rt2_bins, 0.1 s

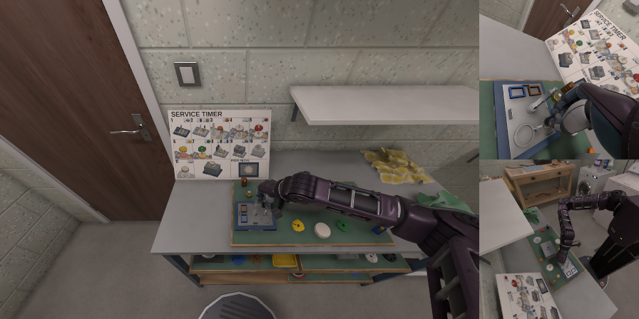R 441 4 75, 0 0 -100, 62 78 0, 5, tips 13 29 104, 20 46 105, 5 49 106, -9 36 47, -18 35 42. Base. Camera 131 17 574, 70 17 -70, 23 -97 0

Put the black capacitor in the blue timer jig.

0 128 128 126 128 128 128 255 128 128 128 128 128 128 128 128 128 128 128 128 128 128 128 128 128 128
